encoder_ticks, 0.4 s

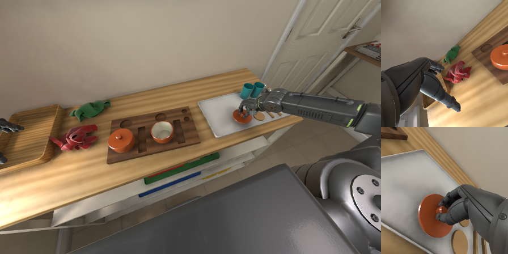R joints 100 93 -125 113 57 -34 36, 436 -434 902, 0 0 -100, 100 0 0, 14, tips 13 24 105, 20 50 106, 5 52 105, -8 36 47, -18 35 43. L joints 1 81 20 126 75 -81 33, 432 369 1111, 0 0 -100, -100 0 0, 81, tips 13 10 103, 18 -89 104, 3 -90 105, -11 -90 102, -24 -88 86. Torso joints 751. Base. Head -20 55. Camera 120 -25 1410, 54 -20 -82, -34 -94 0
3189,3110,625,3328,2694,1656,2462,14,13,24,105,20,50,106,5,52,105,-8,36,47,-18,35,43,2061,2971,2277,3482,2898,1121,2423,81,13,10,103,18,-89,104,3,-90,105,-11,-90,102,-24,-88,86,751,0,0,2048,1820,2675

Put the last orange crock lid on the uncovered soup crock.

3198,3065,664,3444,2611,1540,2624,0,15,47,97,18,39,102,5,40,100,-8,36,47,-18,35,43,2061,2972,2277,3481,2898,1122,2423,81,13,10,103,18,-89,104,3,-90,105,-11,-90,102,-24,-88,86,751,0,0,2048,1822,2675
